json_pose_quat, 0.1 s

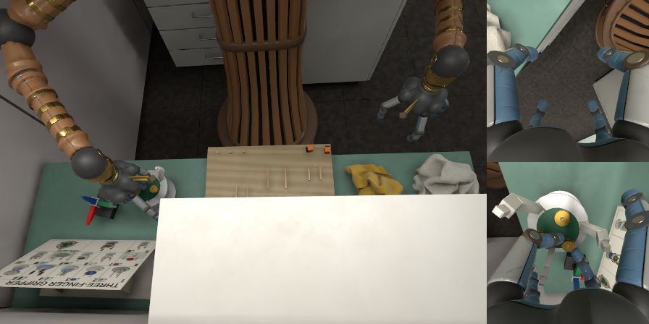R 603 -417 135, 0 0 -100, 69 -72 0, 27, tips 0 -24 178, 123 0 173, 0 23 177, -127 0 172. L 340 499 109, 0 0 -100, -1 -100 0, 150, tips 0 85 179, 85 0 179, 0 -84 179, -84 0 179. Base. Camera 861 50 1125, -33 -10 -94, -1 99 -10
{"right": {"position": [0.603, -0.417, 0.135], "rotation": [0.001, 0.928, 0.373, 0.000], "gripper": 0.027, "thumb": [0.000, -0.024, 0.178], "index": [0.123, 0.000, 0.173], "middle": [0.000, 0.023, 0.177], "ring": [-0.127, 0.000, 0.172]}, "left": {"position": [0.340, 0.499, 0.109], "rotation": [0.000, 1.000, -0.003, 0.000], "gripper": 0.150, "thumb": [0.000, 0.085, 0.179], "index": [0.085, 0.000, 0.179], "middle": [0.000, -0.084, 0.179], "ring": [-0.084, 0.000, 0.179]}, "base": [0.000, 0.000, 0.000]}

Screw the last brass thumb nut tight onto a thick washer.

{"right": {"rotation": [0.001, 0.827, 0.562, 0.000], "gripper": 0.029, "index": [0.138, 0.000, 0.163], "middle": [0.000, 0.024, 0.178], "ring": [-0.139, 0.000, 0.163]}, "left": {"index": [0.084, 0.000, 0.179], "middle": [0.000, -0.085, 0.179], "ring": [-0.085, 0.000, 0.179]}}
